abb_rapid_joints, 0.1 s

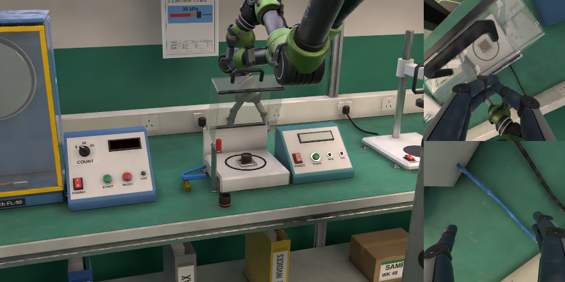R joints 18 37 40 -13 -116 -19, 569 -400 94, 0 0 -100, 100 0 0, 126, tips 0 -75 146, 12 74 147, -12 74 147. L joints -51 35 83 -32 -91 -133, 516 -216 318, 1 -1 -100, 100 8 1, 0, tips 0 3 144, 12 -2 146, -12 -3 146. Torso joints 813. Camera -149 1103 636, 47 -81 -34, -87 -50 0
T_ROB_R: MoveAbsJ [17.6,37.4,40.4,-12.5,-115.8,-19.2], vmax, fine, tool0;
T_ROB_R: g_MoveTo 126.1;
T_ROB_R: Set_thumb [0.0,-74.8,145.6];
T_ROB_R: Set_index [11.5,73.6,146.7];
T_ROB_R: Set_middle [-11.5,73.6,146.7];
T_ROB_L: MoveAbsJ [-50.6,34.8,82.6,-32.0,-90.9,-132.6], vmax, fine, tool0;
T_ROB_L: g_MoveTo 0.0;
T_ROB_L: Set_thumb [0.0,3.2,143.8];
T_ROB_L: Set_index [11.5,-2.1,145.5];
T_ROB_L: Set_middle [-11.5,-2.7,145.8];
Set_torso [812.6];

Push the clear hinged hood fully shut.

T_ROB_R: MoveAbsJ [17.6,37.3,40.6,-12.6,-115.9,-19.2], vmax, fine, tool0;
T_ROB_L: MoveAbsJ [-51.2,26.7,93.0,-32.3,-93.5,-133.6], vmax, fine, tool0;
T_ROB_L: Set_thumb [0.0,-6.2,138.9];
T_ROB_L: Set_index [11.5,4.8,142.3];
T_ROB_L: Set_middle [-11.5,5.1,142.3];
